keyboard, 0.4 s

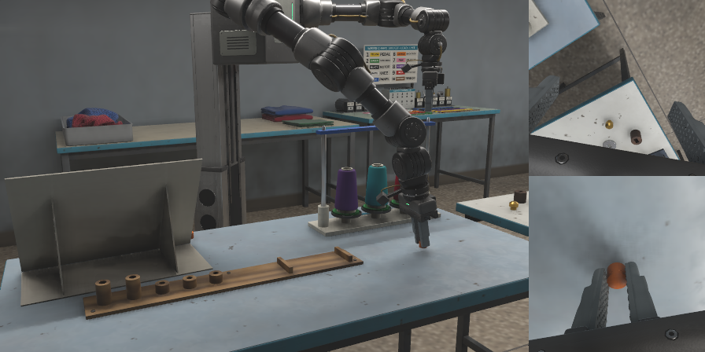R 395 454 1221, 19 98 4, -22 0 98, 18. L 571 162 1764, 0 100 0, 35 0 94, 110. Camera 485, 0 22 98, 100 2 0

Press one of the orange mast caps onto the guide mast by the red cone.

R> d14 r70 w22 q2 x18
